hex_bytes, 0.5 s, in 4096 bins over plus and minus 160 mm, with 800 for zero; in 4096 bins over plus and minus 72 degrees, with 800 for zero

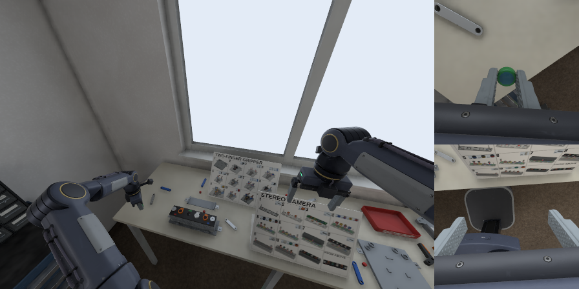R 293 402 280, 0 100 0, 97 0 -24, 110. L -433 744 494, -1 100 0, 50 0 -87, 24. Base. Camera 830, 0 55 83, 100 0 0

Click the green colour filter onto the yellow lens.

800803801800800800000BE0B535F7800800800FED800800800
